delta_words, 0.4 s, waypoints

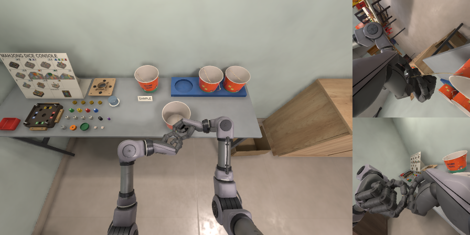R -6 585 210, -72 40 -57, -66 -14 74, 0, tips 16 41 109, 21 50 110, 5 44 68, -11 40 61, -27 38 55. L 14 562 207, 62 15 77, -69 -37 63, 0, tips 15 -41 108, 21 -50 108, 5 -43 66, -12 -41 58, -27 -39 53. Base. Head 0 62. Camera 1596, 0 88 47, 100 0 0

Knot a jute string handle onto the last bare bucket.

Rt501505498i500494497m500501496r500501497l500501498 L open 6t500508501i501490501m500500509r500502507l500502506 B500500500
